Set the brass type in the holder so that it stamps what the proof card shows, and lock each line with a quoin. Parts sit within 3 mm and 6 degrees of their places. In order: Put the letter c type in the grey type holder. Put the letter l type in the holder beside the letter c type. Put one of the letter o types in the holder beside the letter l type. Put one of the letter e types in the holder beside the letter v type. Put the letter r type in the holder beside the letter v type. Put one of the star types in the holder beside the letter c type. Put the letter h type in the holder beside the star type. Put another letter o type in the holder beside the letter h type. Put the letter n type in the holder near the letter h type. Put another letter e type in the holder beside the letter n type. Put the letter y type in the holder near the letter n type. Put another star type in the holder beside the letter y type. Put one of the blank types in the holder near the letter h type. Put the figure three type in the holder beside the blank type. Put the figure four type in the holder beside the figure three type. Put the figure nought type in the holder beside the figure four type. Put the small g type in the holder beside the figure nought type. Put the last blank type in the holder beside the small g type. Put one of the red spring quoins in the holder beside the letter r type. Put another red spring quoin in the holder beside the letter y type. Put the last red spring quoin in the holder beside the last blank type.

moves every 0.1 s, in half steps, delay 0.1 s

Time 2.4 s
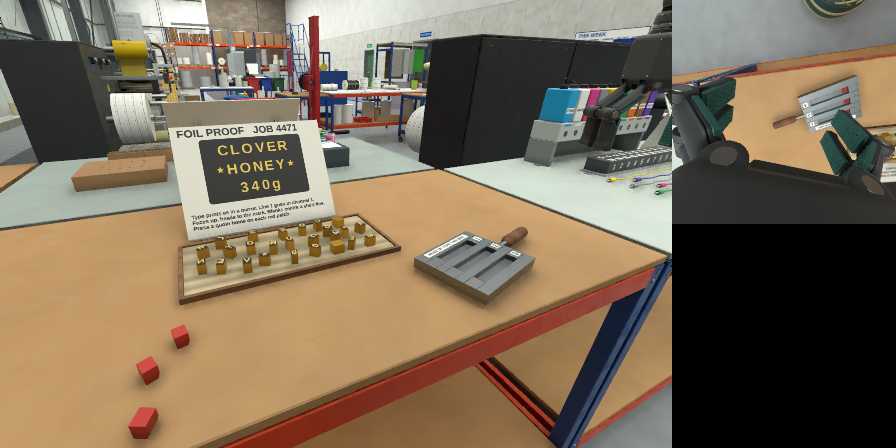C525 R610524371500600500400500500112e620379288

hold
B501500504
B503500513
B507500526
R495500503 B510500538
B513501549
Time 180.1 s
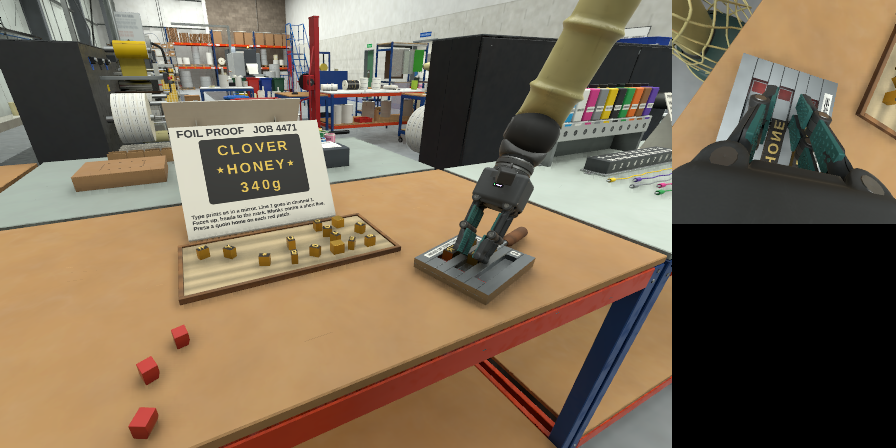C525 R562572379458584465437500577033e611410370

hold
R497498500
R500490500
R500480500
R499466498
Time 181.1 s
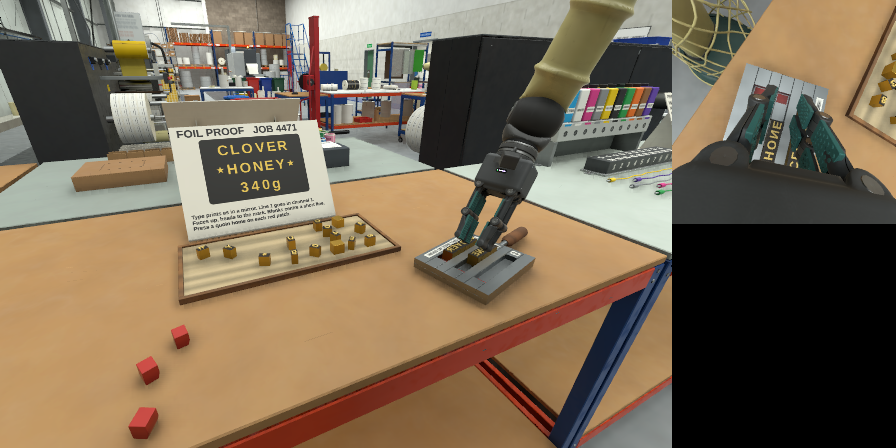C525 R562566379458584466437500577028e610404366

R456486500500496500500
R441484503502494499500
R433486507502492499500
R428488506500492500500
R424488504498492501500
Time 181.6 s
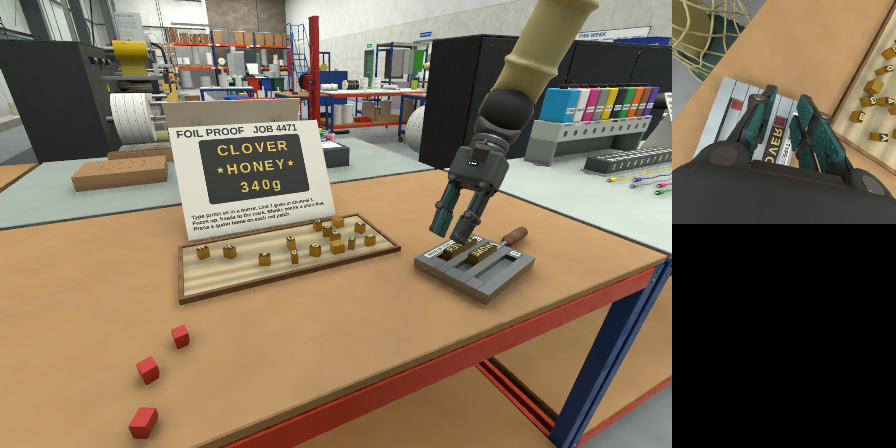C525 R546562381460584463432500574028e598402367

R416488504501492502500
R410490506501492502500
R404490508500490500500
R401490507500490500500
R400490508501490502500
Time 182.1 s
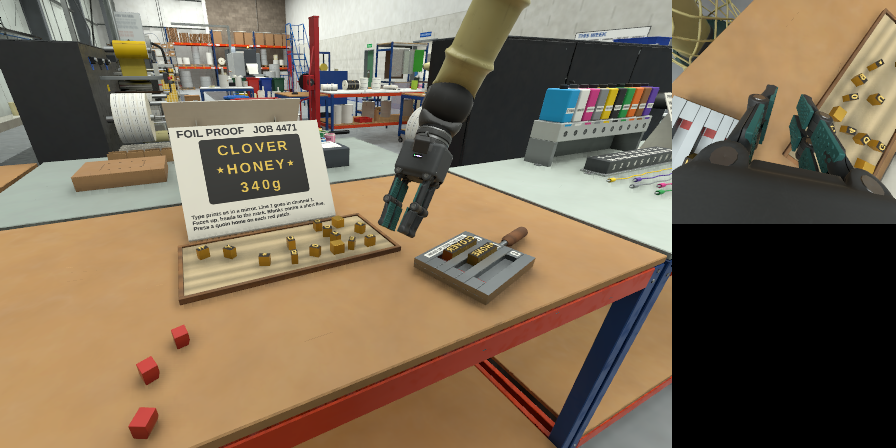C525 R522560382464584460426500567028e578403367

R400492508501492502500
R399494507500492503500
R396498506500490503500
R393500506500490500500
R395502505500490500500
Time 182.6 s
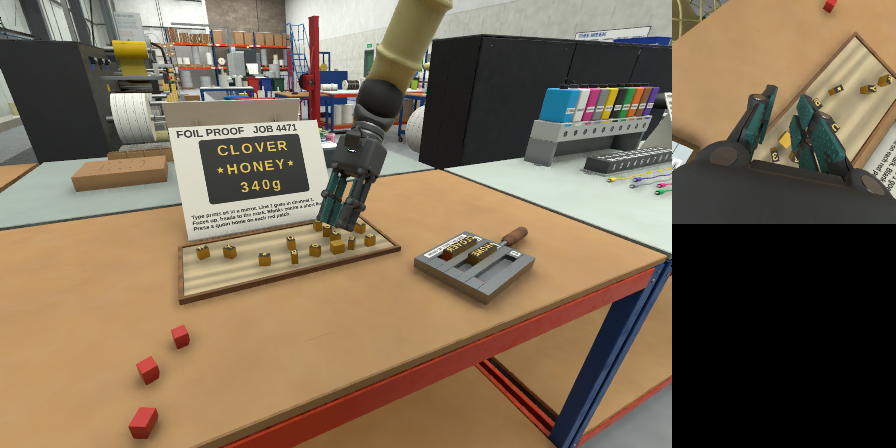C525 R493559384468584456420500560028e556407367

R398502505501490502500
R404504508501490502500
R407506508501492502500
R409508507501492502500
R413508506501492502500
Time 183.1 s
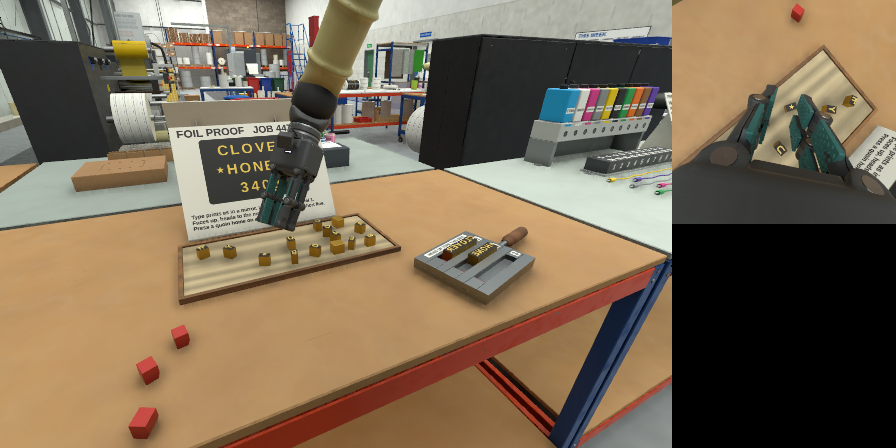C525 R467560386472584454414500552028e537415365

R419506504501492502500
R430510506500494500500
R438512506500494500500
R443514507501494502500
R451514504501496502500
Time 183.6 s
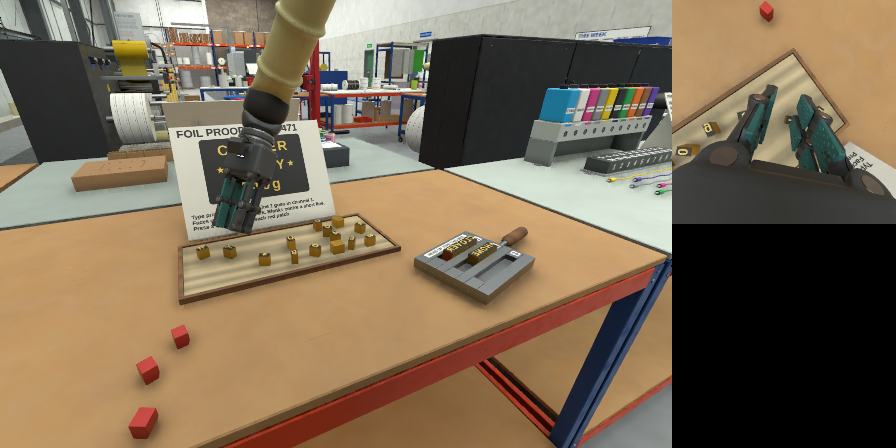C525 R447563387476584452411500545028e523425364

R471514501
R491512501
R501508502
R501506502
hold
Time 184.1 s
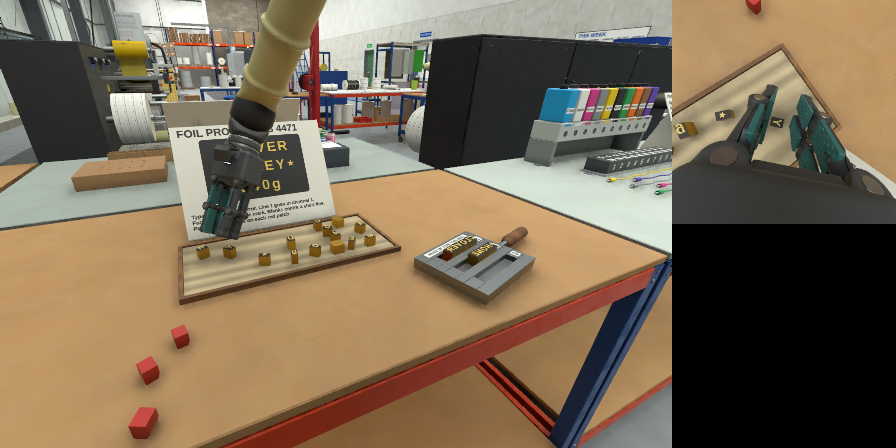C525 R444566388476584452411500545028e520428364

hold
hold
hold
R502508496500496500500
R501516494500494500500
R500524497
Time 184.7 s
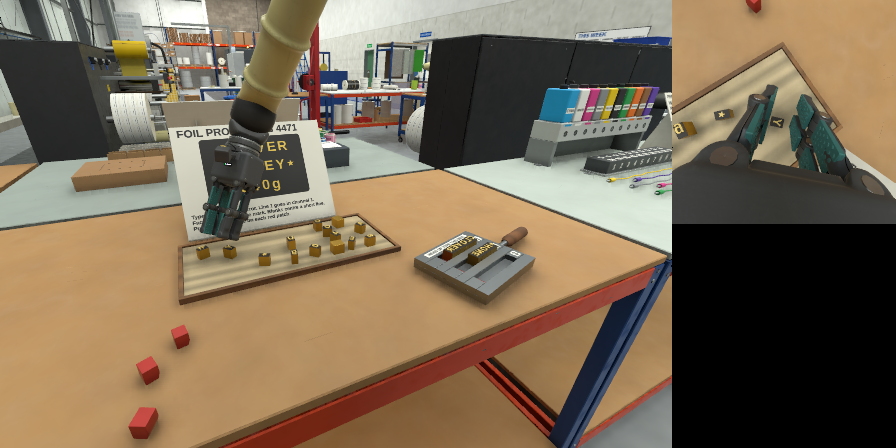C525 R444567388476584452410500544028e520429364

R500526500
R500522500
R500518500
R499512498
hold
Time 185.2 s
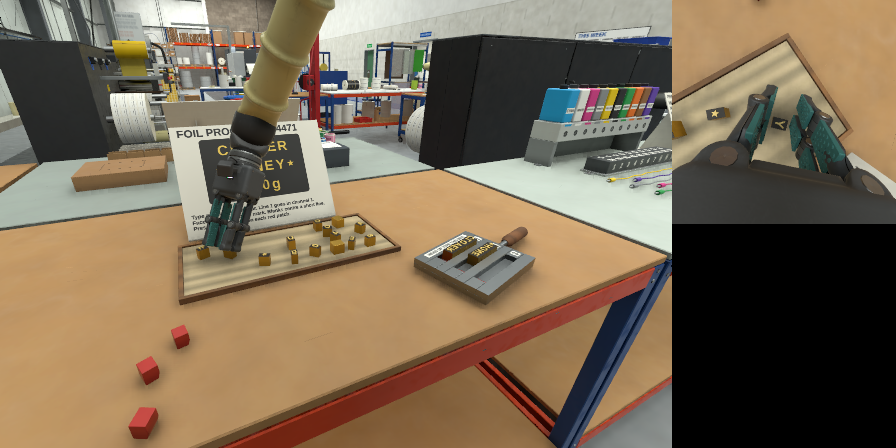C525 R444573387477584451409500542028e518433366

hold
hold
hold
R500500500500500500488
hold
hold
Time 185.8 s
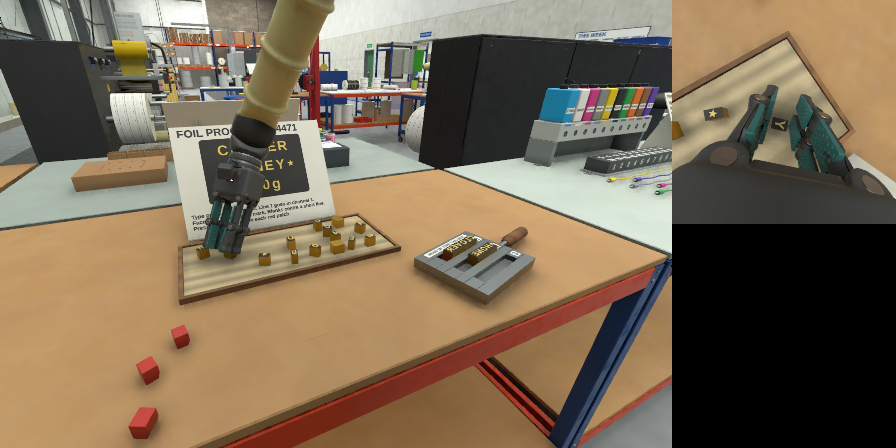C525 R444574387477584451409500542021e518434366

hold
hold
R502498499500500500495
hold
R500500500
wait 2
R500494500
R500488500
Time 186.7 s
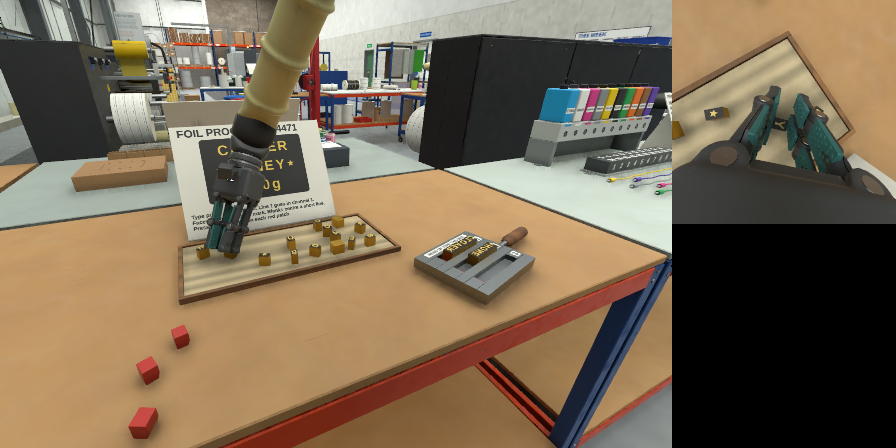C525 R444574387477584451409500542020e518434366

R500478500
R499470498
R500464500
R503464500
R520470498500502500500
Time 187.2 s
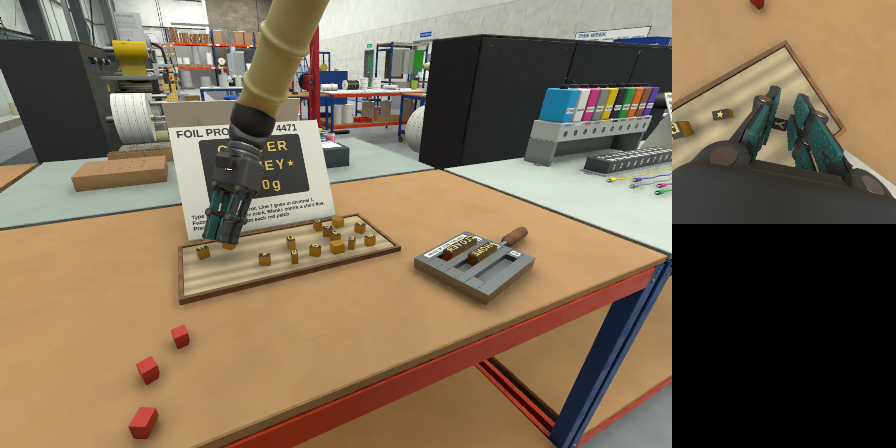C525 R444566388477584451409499543020e520428364

R541480495500504500500
R557484493498506501500
R566486492497506500500
R573486492499506498500
R576488489502508499500
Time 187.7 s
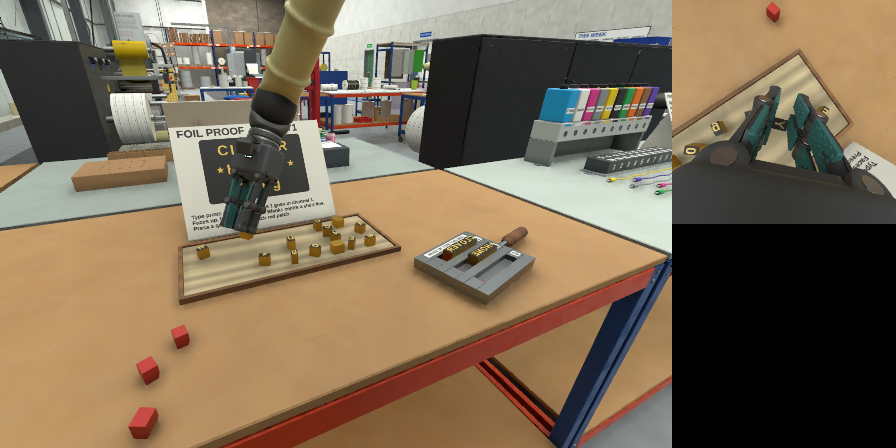C525 R456562386474584452411499546020e529421365

R581488488500510500500
R585488491499508498500
R589490493499508498500
R593492492499510498500
R597492491500510500500
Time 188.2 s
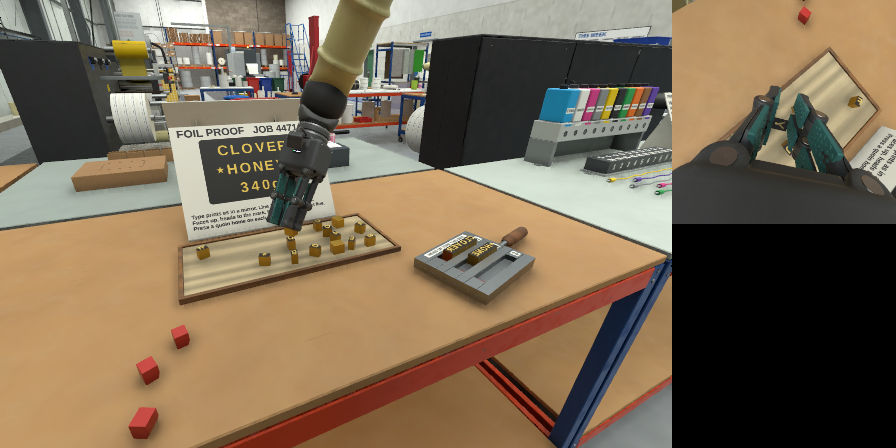C525 R478559384470584454416499554020e546411366

R596494489500510500500
R596496490499510498500
R596496490499510498500
R598496488499510498500
R599498487500510497500
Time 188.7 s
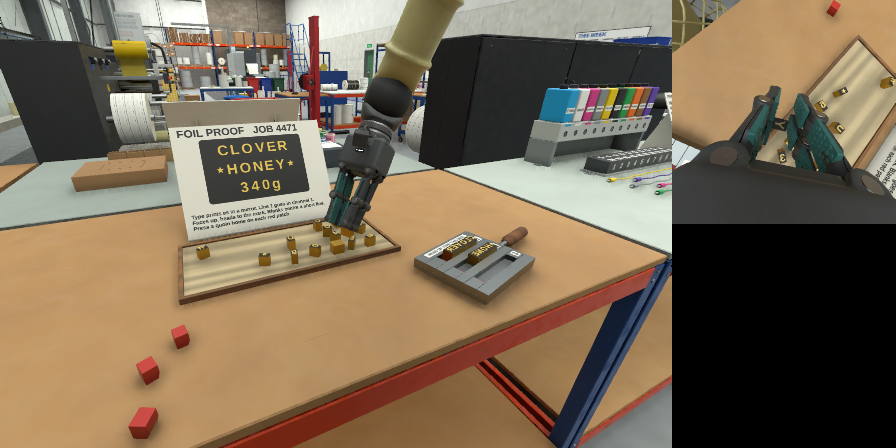C525 R507558381465584458423499563020e572403367

R598502488502510499500
R595504491500510500500e567488493
R591506493499510498500
R585508495499510498500
R581510493499510498500
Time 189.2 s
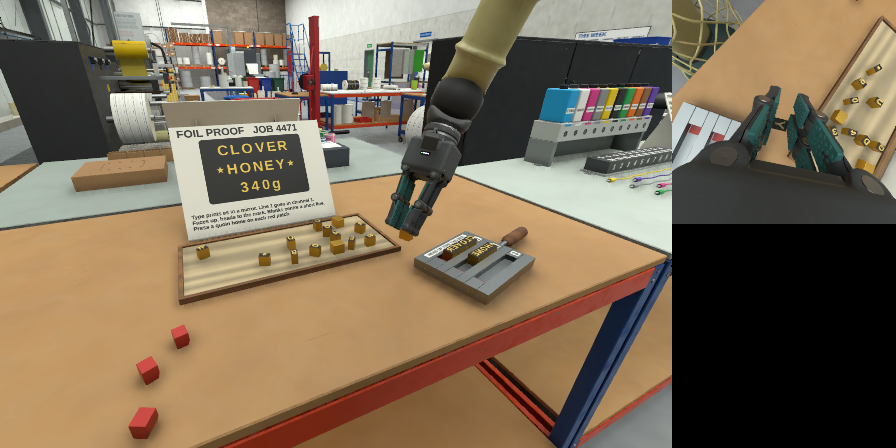C525 R531558379461584462429499570020e588400366

R579510492499508498500
R571510493502506499500
R566510492502506499500
R557512493499506498500
R548514498499506498500
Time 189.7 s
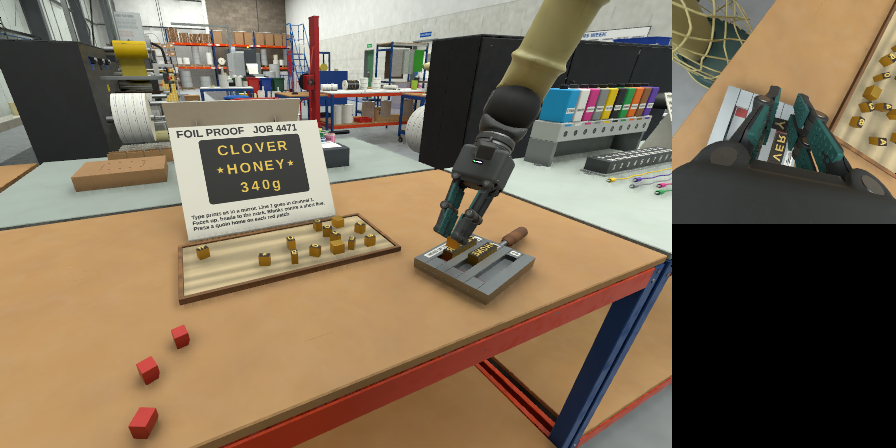C525 R552561377458584465434499576020e604401364

R529520499
R509522499
R499520498
R497514500
R497506500
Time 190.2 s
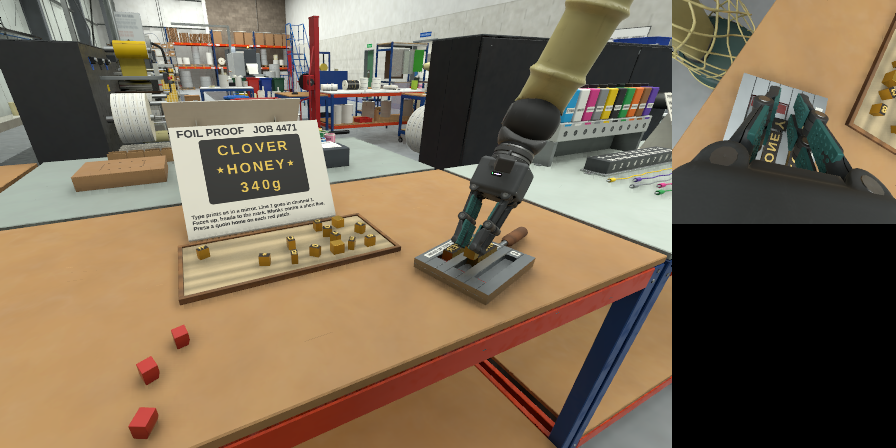C525 R559567376458584465436500577020e609405367

hold
hold
hold
R501502502
R504506502
R504510502
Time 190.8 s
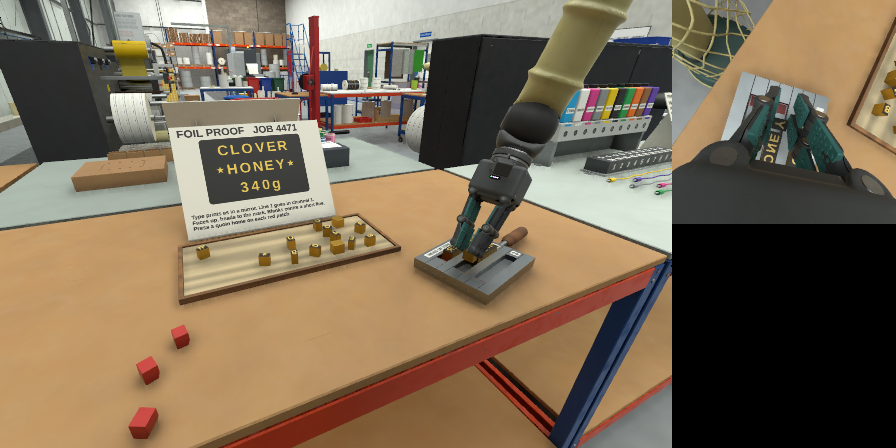C525 R559568376458584466436500577020e609406368

R501508502
R500506500
R499506498
R499506498
R500506500
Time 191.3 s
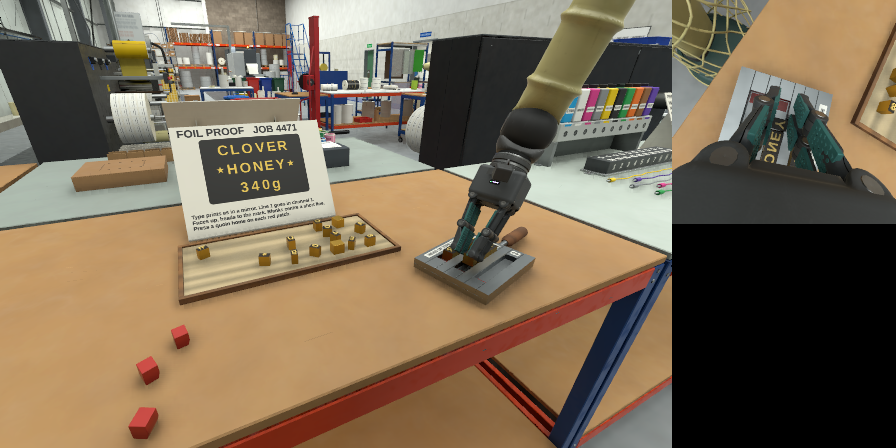C525 R559570377458584465436500577020e610408369

R500506500
R500504500
R500502500
R500502500
R500504500
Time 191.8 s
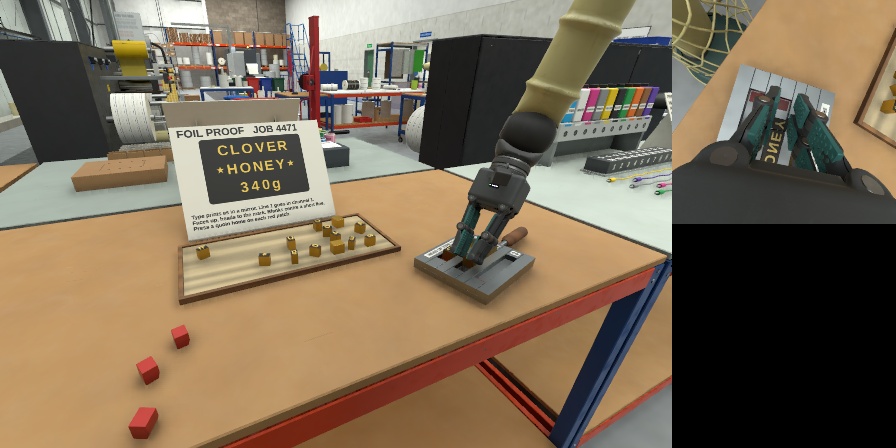C525 R559572377458584465437500577020e610409370

hold
hold
hold
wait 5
R499500498500500500515
R499500498500502500508
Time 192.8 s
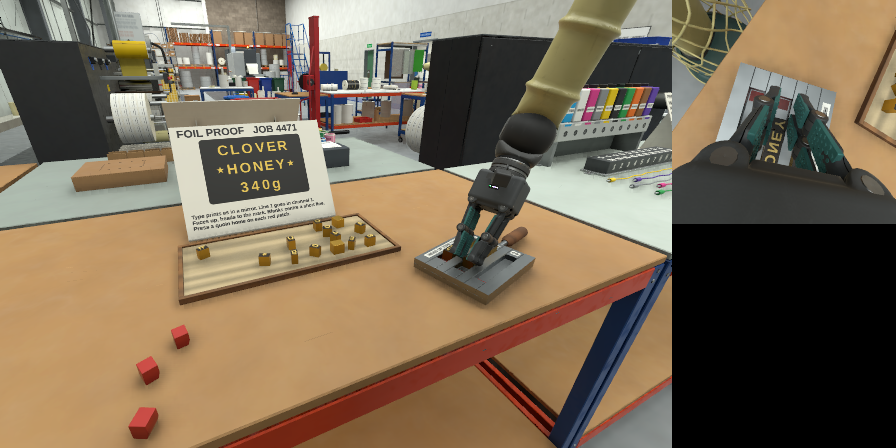C525 R560572377458584465437500577020e610409370

hold
R500500500
R500498500
R500490500
R500480500
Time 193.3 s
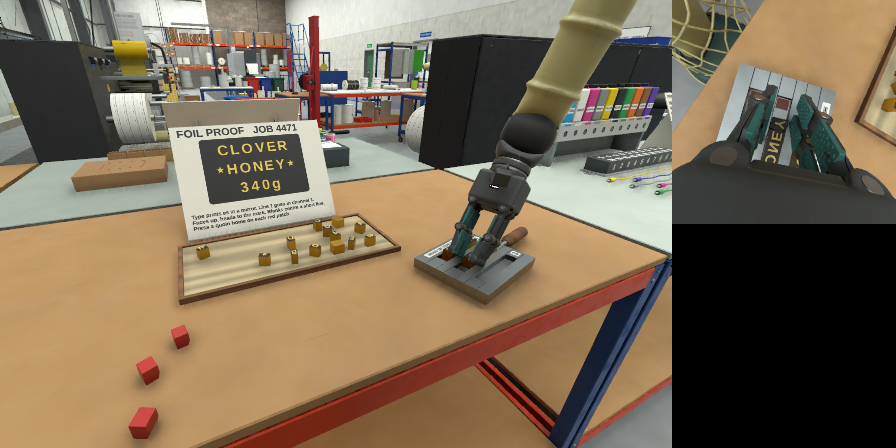C525 R560572377457584466437500578028e610409370

R500466500
R499464498
R499480498
R500494500
hold
